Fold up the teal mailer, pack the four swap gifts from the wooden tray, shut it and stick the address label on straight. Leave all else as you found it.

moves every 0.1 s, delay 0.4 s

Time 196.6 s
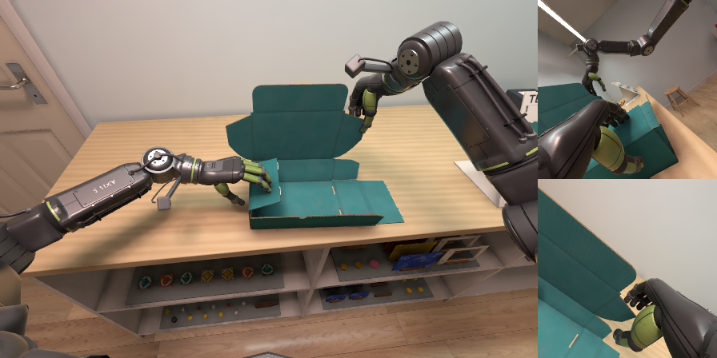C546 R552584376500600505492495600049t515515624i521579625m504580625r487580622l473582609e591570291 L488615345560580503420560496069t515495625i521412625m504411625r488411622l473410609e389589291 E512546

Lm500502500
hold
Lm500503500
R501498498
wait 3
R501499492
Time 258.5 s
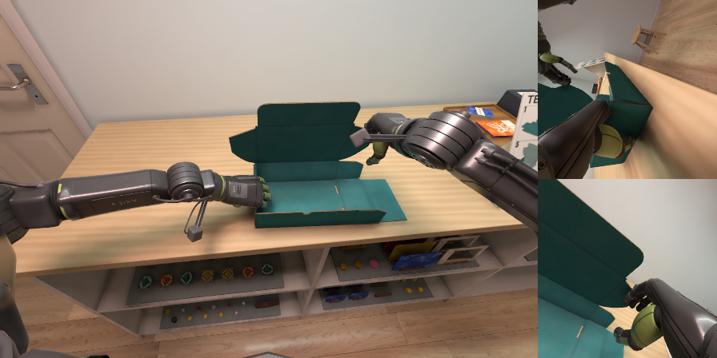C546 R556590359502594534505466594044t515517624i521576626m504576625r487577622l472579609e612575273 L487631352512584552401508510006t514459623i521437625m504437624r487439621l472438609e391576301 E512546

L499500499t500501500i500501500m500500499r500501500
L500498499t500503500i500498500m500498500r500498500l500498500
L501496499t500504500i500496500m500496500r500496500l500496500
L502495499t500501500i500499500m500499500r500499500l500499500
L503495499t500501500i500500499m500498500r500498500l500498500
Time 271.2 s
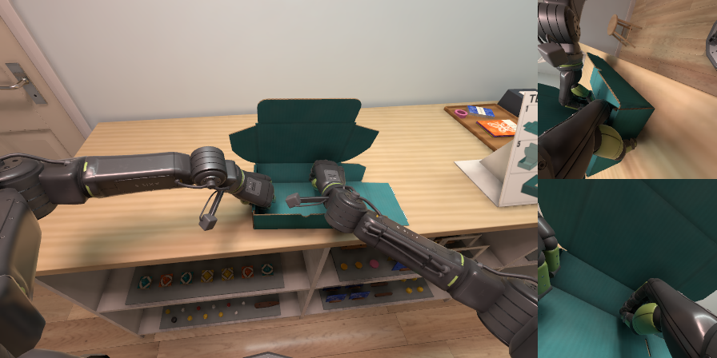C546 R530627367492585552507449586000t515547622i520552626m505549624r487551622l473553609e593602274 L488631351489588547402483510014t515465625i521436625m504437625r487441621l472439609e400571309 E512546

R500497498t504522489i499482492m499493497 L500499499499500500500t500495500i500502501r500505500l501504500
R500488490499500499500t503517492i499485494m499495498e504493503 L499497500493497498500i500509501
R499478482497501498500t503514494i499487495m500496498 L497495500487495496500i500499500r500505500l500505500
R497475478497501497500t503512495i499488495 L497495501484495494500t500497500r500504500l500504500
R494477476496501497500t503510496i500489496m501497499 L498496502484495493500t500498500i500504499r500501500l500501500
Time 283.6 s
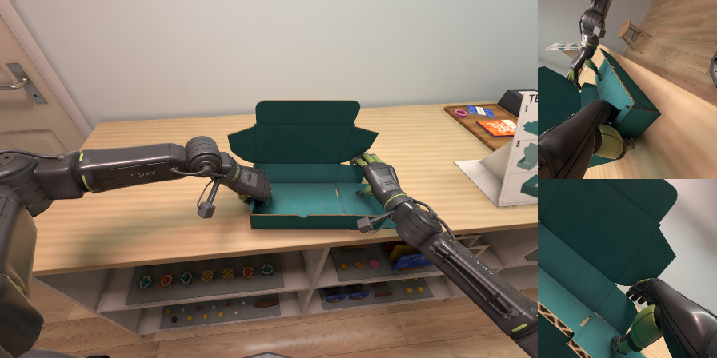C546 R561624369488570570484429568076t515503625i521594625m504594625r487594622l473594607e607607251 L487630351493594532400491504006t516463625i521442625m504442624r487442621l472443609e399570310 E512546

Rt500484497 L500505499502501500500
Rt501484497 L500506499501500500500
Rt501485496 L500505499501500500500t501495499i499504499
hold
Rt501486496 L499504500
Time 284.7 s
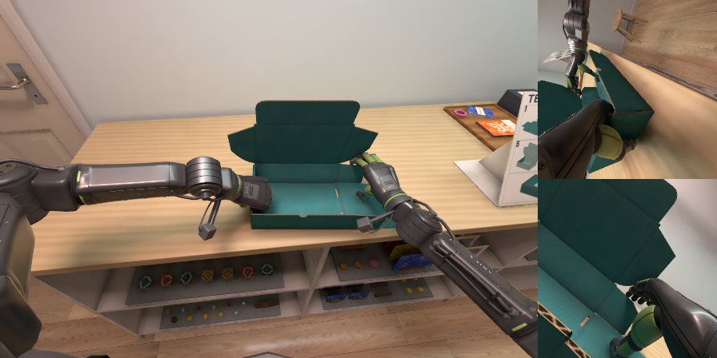C546 R561624369488570570484429568078t515501623i522594625m504594625r487594622l473594607e607607252 L488631351491585552401486505006t514464625i520443625m504443624r487442621l472443609e398572308 E512546

R501495490489499497500t501519497i500485499m500491500r500497500l500498500 Li499516493
R497496489493499498500t499485501i501502500m500496501r500495500l499497500e509480504 Lt504469485l500501500
R494497488495499499500t499483502i501501500m501494500r500492500l499495500
R491496488496498499500i501502500m501495500
R488496489497498499500i501497500m501495500r500495500l500497500
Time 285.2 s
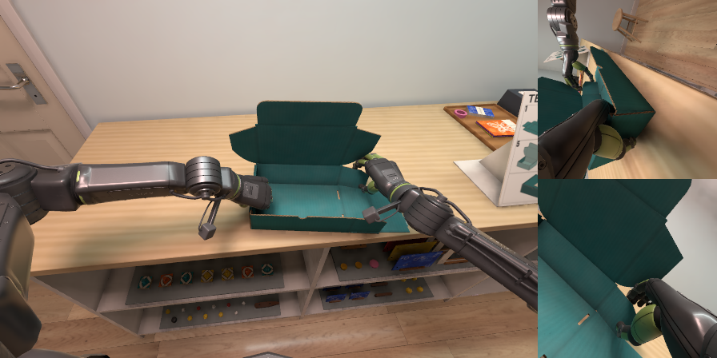C546 R562623366492582556481443580036t516530623i521578626m504585625r487587622l473589609e614594256 L487631351491585552401487505004t515462624i522443625m504444624r488444620l473445609e397572308 E512546

R485498489m500497500r500498500l500496500
R482499490498499499500t500504500i500498500r500495500l500492500
R480499492498499499500t499501500i501499500l500497500
R480500495499501498500t499501500i500497500m500502500r500499500
R478501497500503497500i501497500r500502500
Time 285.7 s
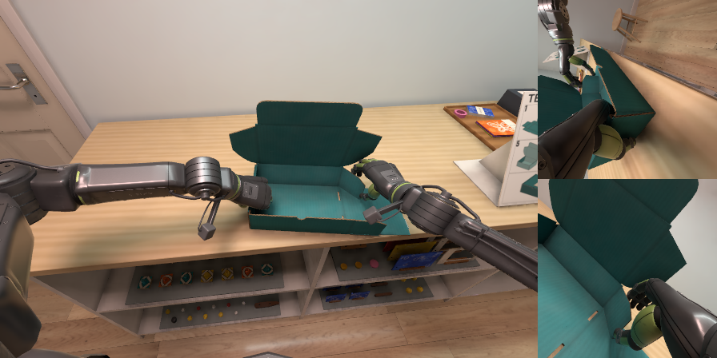C546 R559622360492587549479451584047t516515625i521580625m504576625r487579622l472583609e617587257 L487631351491585552401486505004t514462624i521444625m503444624r488444620l473446609e397572308 E512546

R479500500501505497500i501497500l500501500
R480499501501506497500
R482499502501506497500
R484498504501506498500i500501500
R486499505500506498500i500502500
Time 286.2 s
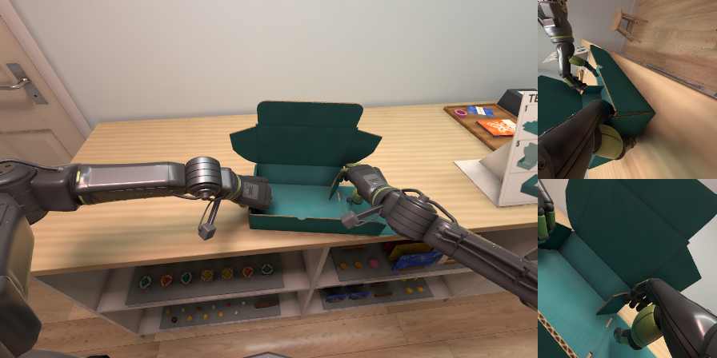C546 R549623357497588547480453586044t515517625i521576625m504576625r487577622l472579609e614591261 L487631351491585552401486505004t514462624i521444625m503444624r488444620l473446609e397572308 E512546

R488500506500505498500e484504515
R492500505501504498500i500502500
R496499502i500502500
Ri500502500
hold
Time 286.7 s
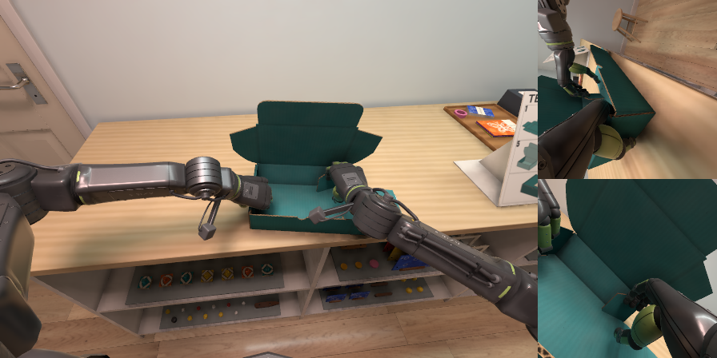C546 R540623359506588548488453588044t515517625i521575625m504577625r487577622l472579609e604597268 L487631351491585552401487505004t514462624i521444625m503444624r488444620l473446609e397572308 E512546

hold
hold
R501499500 Lt506469485i499515494r500502499l500501500
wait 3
R503492494499500501500
R504485489498501502500i500502501
R506483486
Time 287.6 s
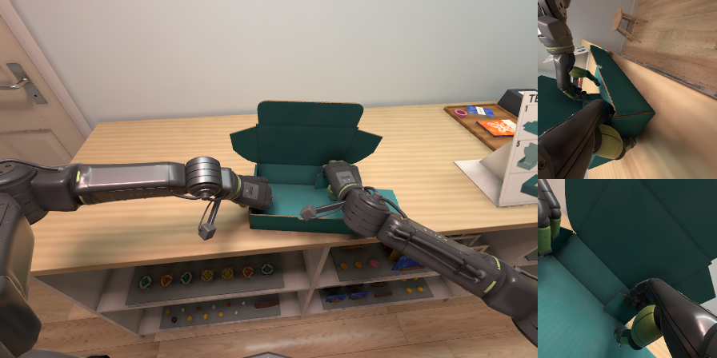C546 R539623360508587548489453587045t515517625i521577625m504577625r487577622l472579609e601598271 L487631351491585552401486505004t514462624i519443625m503444624r488444620l473446609e397572308 E512546

R508484484499500502500t500498500i500503500m500502500r500502500l500502500
R515484482499501503500i500501500
R522484481499501504500t500497500m500502500r500502500l500502500
R529484479499501504500e527483475
R533485478498501504500i500501500m500502500r500502500l500502500
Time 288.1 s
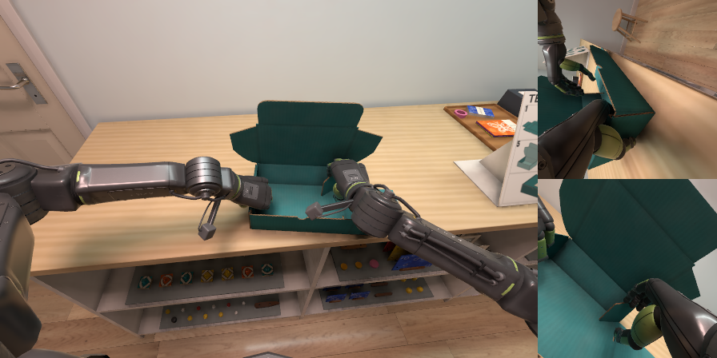C546 R541617355507588546491454588046t515517625i521579626m504577625r487577622l472579609e604596270 L488631351491585552401486505004t514462624i519443625m503444624r488444620l473446609e398572308 E512546

R529487478499501504500
R522492477499501504500t500499500r500502500
R513498475499501502500m500501500
R507504475499502500500t500498500l500501500
R504509478500503500500
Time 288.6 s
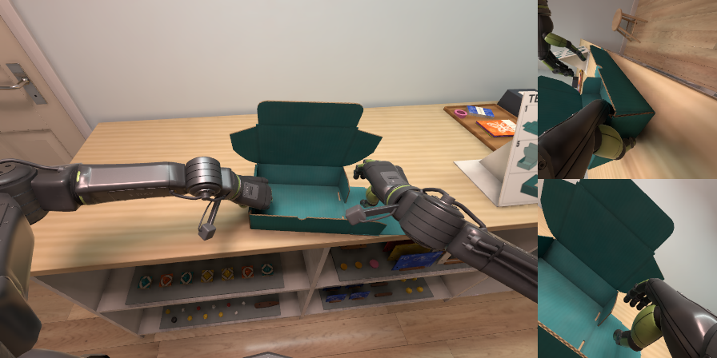C546 R555609344501589545496455589051t515514625i521580626m504580625r487580622l472582610e616588258 L487631351491585552401486505004t514462624i519443625m503444624r488444620l473446609e397572308 E512546

R503513484
R502518494500503500500
R501520505500504500500e495510504
R500513514
R499503518
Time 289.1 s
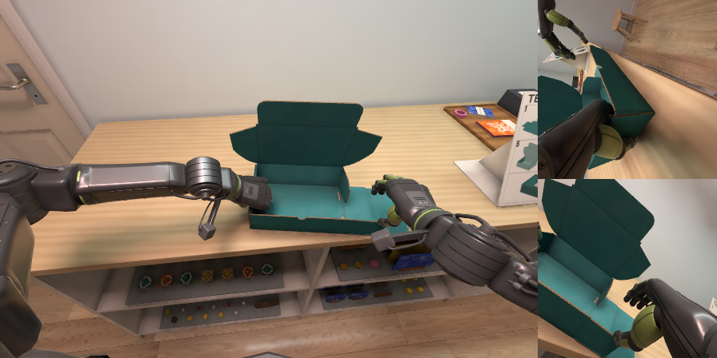C546 R561611332500590544500456590053t514512625i521581626m504581625r487581622l472584610e623585245 L487631351491585552401486505004t514462624i519443625m503444624r488444620l473446609e397572308 E512546

R499497518
R498497517t501501500
R495497516
R492497515
R489497513501501500500t502502500
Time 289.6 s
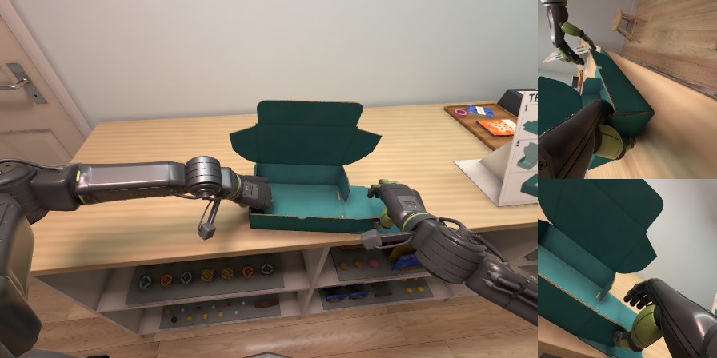C546 R561617337502590544504456590054t514511625i521581626m504581625r487581622l472584610e621589246 L487631351491585552401486505004t514462624i519443625m503444624r488445620l473446609e397572308 E512546

R487497512502501500500
R485497511t502503500
R484498510t502503499
R483499507
R482499504e489503514
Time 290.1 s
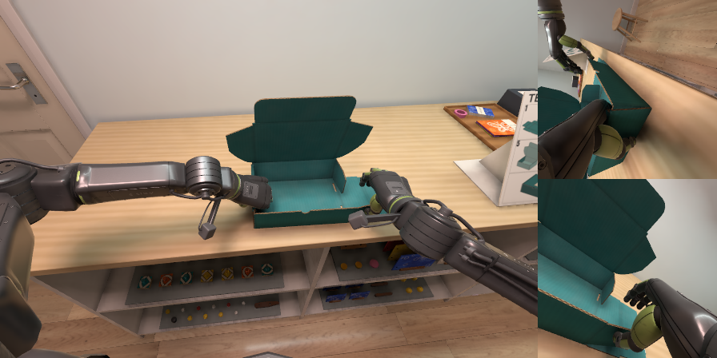C546 R558616345502590544504456590055t514511625i521581626m504581625r487581622l472584610e617591254 L487631351491585552401486505003t515461624i519442625m503444624r488446620l473446609e397572308 E512546

R482498501498500500500t503503500
R483498500496500500500 Lt503470486i501518493r500500501
R484500499496500500500t503504501
R485501499496500500500
R487501498495500501500
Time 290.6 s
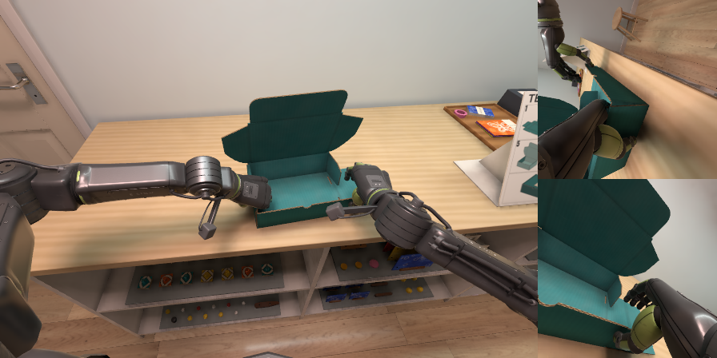C546 R549616350502589545504455589055t514511624i521581626m504581625r487581622l472584610e610595262 L487631351490585552401486504003t516461624i519442625m503445624r488446620l473446609e397572308 E512546

R488501496494500501500t504506500 Lt501471486r500501500
R489501495493500500500
R490501494493500500500
R494501495 Lr500502499
R499500497
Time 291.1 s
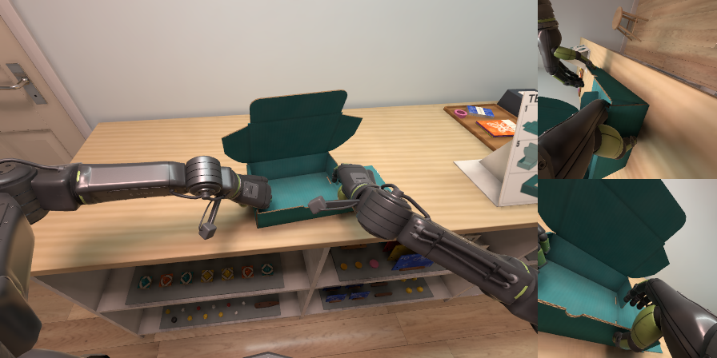C546 R541617349501593537504463593054t514511625i521581626m504581625r487581622l472584610e605595269 L487631351490585552401486504003t517461624i520442626m503445624r488446621l473446609e397572308 E512546

Rt500501500
Rt499499500
R502499500499499500500t498493500i500505499m500505500r500505500l500504500
R512499503495496500500t498492500i500506499m500506500r500506500l501502500
R522499506491493500500i500504500m500504500r500504500l501503500 Lt500471486
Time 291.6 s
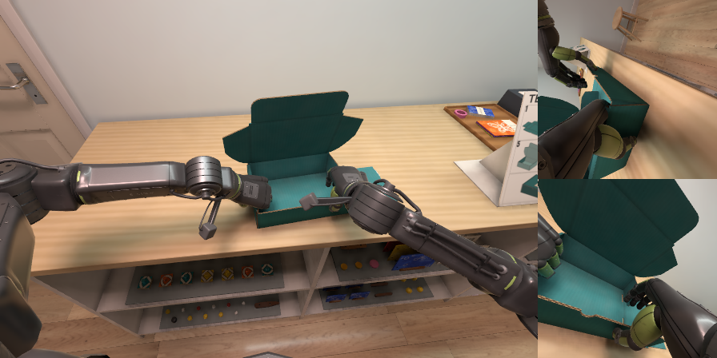C546 R538618347501596530504470595050t517516624i521581626m504581625r487581622l472584610e602595272 L487631351490585552401486504003t517461624i520442626m503445624r488448620l473446609e398572308 E512546

R527498507490491500500t499491500i500507500m500507500r500507500l501505499
R528499508490490500500t499495500i500505500m500504500r500504500l500504499
R529503510489492499500t500490500i500509500m500509500r500509500l499508497
R529508512487493498500t500495500i500505500m500505500r500505500l499506498e506483503
R526511513487493498500t500491500i500506501m500510500r500509500l499509496
R521514511487494498500i500506500m500506500
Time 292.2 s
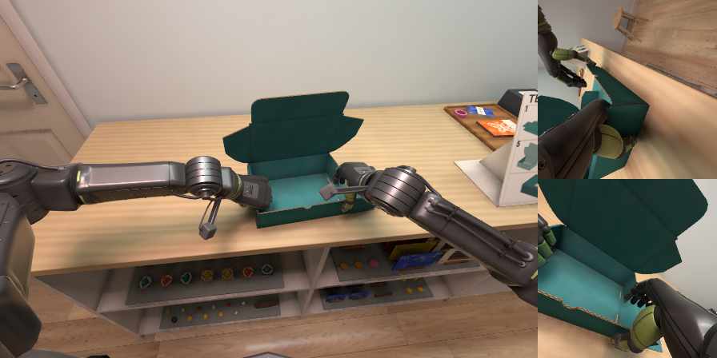C546 R545618349499598519495481598065t515507625i521587626m504587625r487588622l473589609e607590270 L487631351490585552401486504003t517461624i520442626m503445624r488448620l473446609e398572308 E512546

R510515507488496498500t500495500i500506500m500506500r500506500l500505498 Lt499471486
R502514503490499498500t500497499i500504499
R500513502492500498500m500502500r500502500 L499502498496500501500
R500513501492500498500i500496500m500497500r500497500l500498501 L499499499493500501500
R499509503494500498500t500509502i499496501m500498500r500494500l500497501 L500497499492500501500
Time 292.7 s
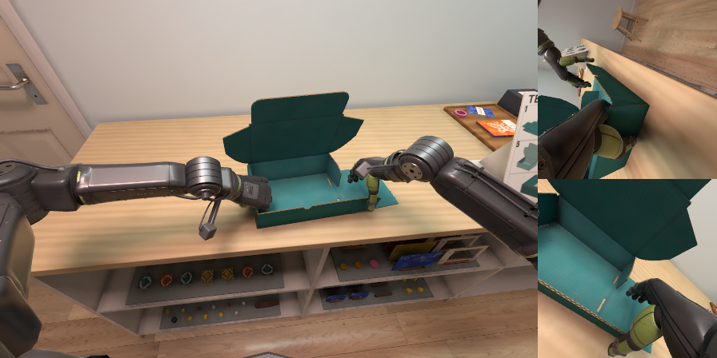C546 R560623354501600495481506598090t515494625i521599626m504600626r487600622l472599605e609583272 L487631351490585552401486504003t516461624i520442626m503445624r488448620l473446609e397572308 E512546

R499503503497501499500t501519504i499492502m500496500 L500495500493500500500
R499503498498502499500t501531504i499487503m500495501 L500495500495500500500t498472486i500520491
R499503493498504499500t502533502i500485503m500494501
R500504489497506500500t501524500
R500504487497507500500t501514497i500492499m500494500r500498500l499502499 L500499498
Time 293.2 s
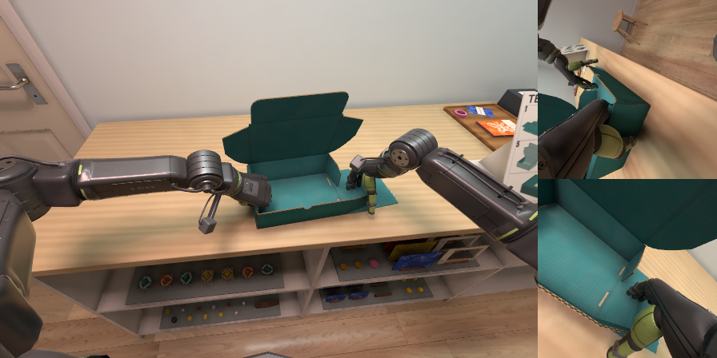C546 R560629355504598480480521596095t515490624i521599625m504600625r487601622l472599605e604583278 L487631351490588546401486505003t516461624i520441626m503445624r488448620l473446609e398571309 E512546

R500504485497507499500t502517493i500475494m500475498r500492500l499497501
R500504484497507499500t501514492i500480495m500479498r500487500l499494502
R500503486498507500500t501504496i500491497m500488499r500489500l499496501 L501499499
R500501489498506500500t499488501i500506500m500498500r500489500l499493500
R500501491498505500500t499477504i500512501m500503501l501491500 Lt496472486i497519492m501505498
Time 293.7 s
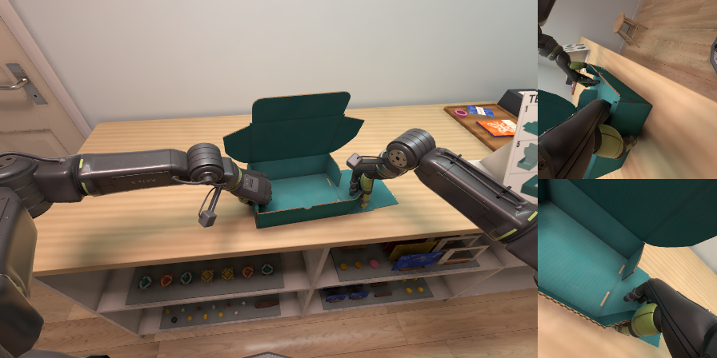C546 R560629353503597477487524596044t515529627i521583629m504594625r487596622l473594608e604583277 L487630351489591541401486505003t517461624i523441626m503445624r488448620l473446609e399570309 E512546

R500501494498504500500t499480503i500510501m500503501r500495500l500495499
Ri500508501l500500499
R500501498i500507501m500502501
Ri501508500m500502501
hold
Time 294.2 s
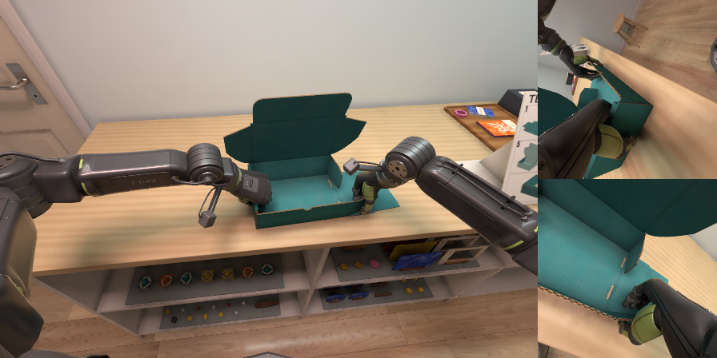C546 R560631347500596473499527596028t515529623i521570625m504574624r487580622l473580610e606584275 L487630351490591541401486505003t517461624i523441626m504445624r488448620l473446609e399570309 E512546

R500501499500499500500t500496500i501512500m500505501r500503500l500503500
R500498500502497500500i500511501m500506501 L501499499500500500500t496473487i499520492
R500494502504495500500t500495500i500514501m500509501r500505500l500505500
R501494506505493500500t500489500i500519499m500514500r500511500l500507499
R502496510505492500500t500494500i500506499m500505499r500506500l500504500
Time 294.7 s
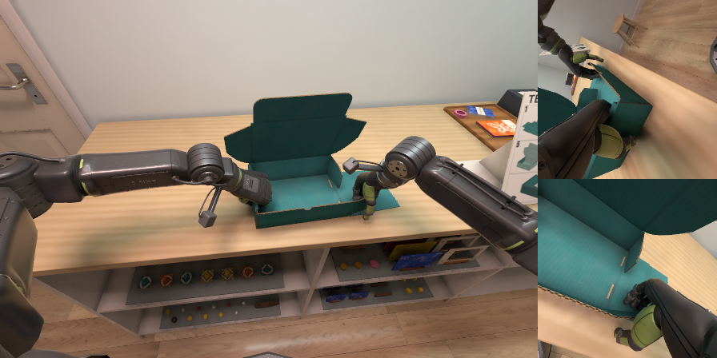C546 R560631346500596472501528596044t515517624i521575625m504577625r487578622l473580609e606584275 L487630351489591541401486505003t516461624i521441626m504444624r488448620l473446609e399570309 E512546

R502498510505492501500t500485500i500509500m500512499r500514500l500510497
R501499509505493501500t500493500i500499501m500504500r500506500l500504499 L499499499
R501502507501496500500t500487500i500506501m500510500r500511499l500509496
R500504505497498499500t500497500i500498500m500501500r500501499l500502499
R498502505496500499500l500501500
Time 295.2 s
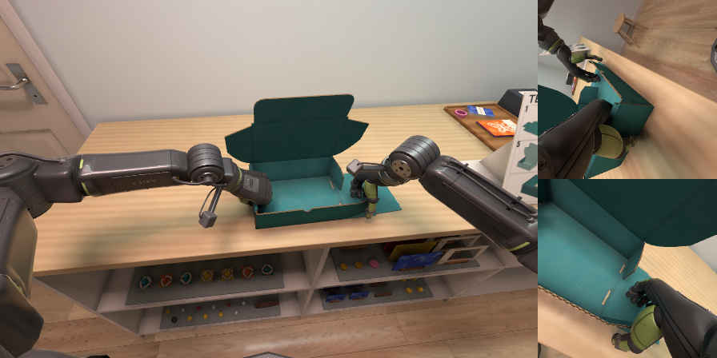C546 R560629349502598479491522597071t515507624i521595625m504590626r487588622l473588609e607584274 L487630351490591541401486505003t517461624i523441626m504444624r488448620l473446609e399570309 E512546

R498502505496500500500t501499500m500495500r500494500l500496502
R498502505496500500500t500498500i500496500m500495500r500494500 L500499499500497501500
R498503506496500499500i500491500m500490500r500489500l500495502 L501499499500494500500
R499504506496500499500i500490500m500495500r500494500l500493501 L501499500500493500500
R499504506t500501500i500489500m500491500r500490500l500488501 L501499500500493500500e504498503
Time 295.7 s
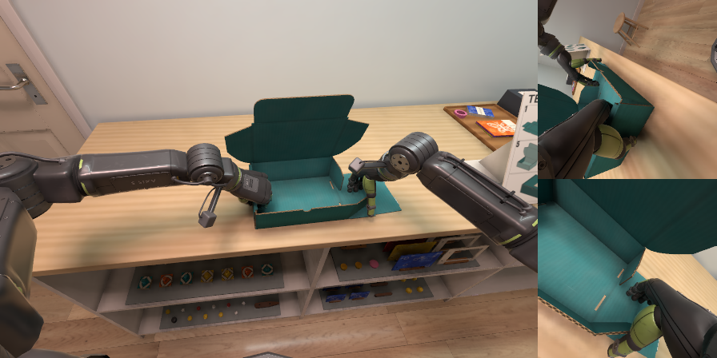C546 R560630354504598480484520596088t515494624i521598626m504596625r487597621l473596606e605584277 L487630351490591541401487505003t517461624i523441626m504444624r488447620l473446609e399570309 E512546

R499504506497500499500i500493500r500495500l500492500
R499504505496500499500t501513503i500497500m500498500l500499500
R499504502t501527503i500494499m500497499
Rt501536502i500491499m500496499
Rt501528500
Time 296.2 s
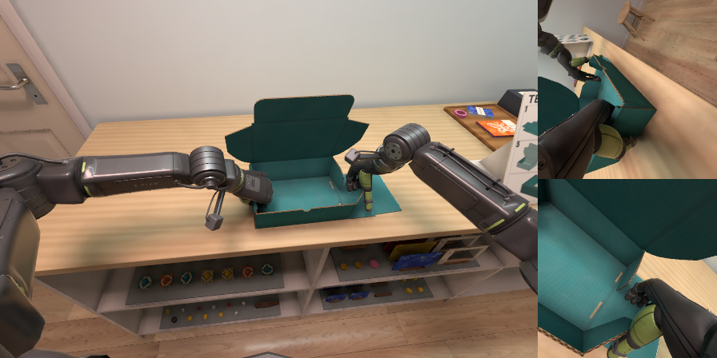C546 R560630358504597475484526595078t515491624i521584625m504585625r487585621l473585609e600583281 L487630351486590540401487495003t516462624i524443626m504444624r488446620l473446609e400571310 E512546

Rt502520495i500490498m500493499r500495500l500495500
Rt502523489i500490498m500491499 L500499499t496471486r501504499
Rt501510494i500496500m500495501
Rt499493500i500505502m500501501
Rt499481504i500510502m500505501
